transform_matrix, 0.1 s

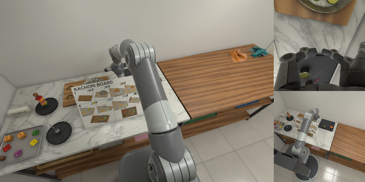R 795 66 73, 18 3 -98, 98 11 19, 13, tips 0 -19 158, 30 124 157, 0 17 160, -30 124 157. Base. Camera 13 135 828, 61 -18 -77, -28 -96 0
matrix: -0.110 0.977 0.185 0.795 0.994 0.107 0.026 0.066 0.005 0.186 -0.982 0.073; gripper: 0.013; thumb: 0.000 -0.019 0.158; index: 0.030 0.124 0.157; middle: 0.000 0.017 0.160; ring: -0.030 0.124 0.157
base: 0.000 0.000 0.000

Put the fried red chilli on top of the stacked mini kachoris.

matrix: 0.038 0.983 0.177 0.786 0.998 -0.047 0.047 0.004 0.055 0.175 -0.983 0.073; ring: -0.030 0.125 0.157
